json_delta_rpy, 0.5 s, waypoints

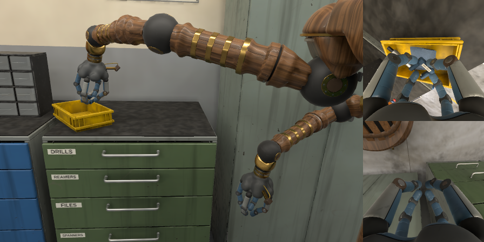R 336 299 680, 12 12 -99, 70 70 17, 20, tips 0 -20 179, 20 0 179, 0 20 179, -19 0 179. L 635 979 1071, 24 23 -94, -14 -96 -26, 35, tips 0 24 177, 34 0 178, 0 -31 178, -36 0 178. Camera -518 647 1344, 95 -7 -31, -6 -100 3

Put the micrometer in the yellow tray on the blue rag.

{"right": {"position": {"x": -0.1, "y": 0.0, "z": -0.1}, "grip": 0.11, "index": {"index_x": 0.3, "index_y": 0.0, "index_z": 0.1}, "middle": {"middle_x": 0.0, "middle_y": 0.3, "middle_z": 0.1}, "ring": {"ring_x": -0.3, "ring_y": -0.1, "ring_z": 0.2}}, "left": {"position": {"x": -13.4, "y": 25.1, "z": -8.8}, "rotation": {"roll": 0.6, "pitch": -1.7, "yaw": 7.0}, "grip": 0.10, "thumb": {"thumb_x": 0.0, "thumb_y": -15.0, "thumb_z": -7.9}, "index": {"index_x": -27.0, "index_y": 1.3, "index_z": -14.0}, "middle": {"middle_x": -0.2, "middle_y": 25.0, "middle_z": -13.3}, "ring": {"ring_x": 28.0, "ring_y": 1.7, "ring_z": -14.0}}}
